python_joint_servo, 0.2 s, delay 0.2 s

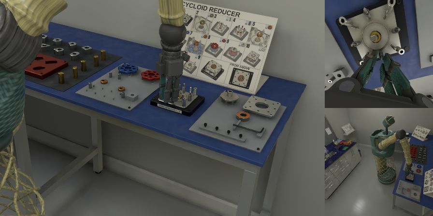R joints 136 7 3 120 -24 -17 40, 622 -234 49, 0 0 -100, -33 -94 0, 18. Torso joints 706. Base. Camera -329 -1062 722, 64 58 -50, 69 -72 5
arm.servo_j([2.366, 0.114, 0.050, 2.100, -0.419, -0.292, 0.700])
arm.gripper.move(0.018)
torso.move(0.706)
base.move(0.000, 0.000, 0.000)

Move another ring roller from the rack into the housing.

arm.servo_j([2.388, 0.120, 0.052, 2.106, -0.417, -0.308, 0.696])
